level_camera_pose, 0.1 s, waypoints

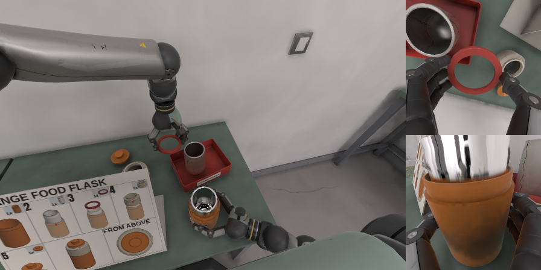R 5 593 204, -91 8 39, 40 0 92, 94, tips 0 -58 146, 23 53 146, 0 54 146, -23 54 146. L -123 461 400, -6 100 -3, -83 -7 -56, 82, tips 0 52 145, 23 -43 147, 0 -48 147, -23 -43 147. Base. Camera 657, 0 73 68, 100 0 0
R501648301409508539540500592094t500500500i500500500m500500500r500500500 L469615350494600497417493444082t500500500i500500500m500500500r500500500 B500500500

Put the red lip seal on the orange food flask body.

R501648301408509539539500592080t500536499i500482500m500480500r500481500 L490607323489599493418487445067t500485500i500507500m500512500r500506500 B501500499
